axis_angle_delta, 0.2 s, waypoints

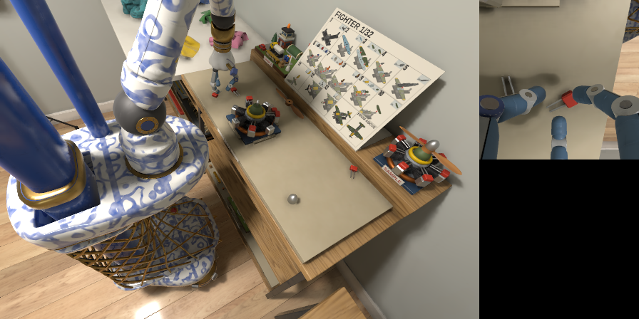R 376 224 913, 1 -1 -100, -87 49 -1, 35, tips 0 -25 147, 22 13 147, -22 13 147. Base. Camera 37 -445 1451, 35 49 -80, 88 -47 10

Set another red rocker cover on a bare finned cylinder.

position: -1.3 1.9 -1.6; rotation: 0.25 0.11 0.96 2.6; gripper: 3.5; thumb: 0.0 0.0 0.0; index: 0.0 0.0 0.0; middle: 0.0 0.0 0.0
base: 0.0 0.0 0.0
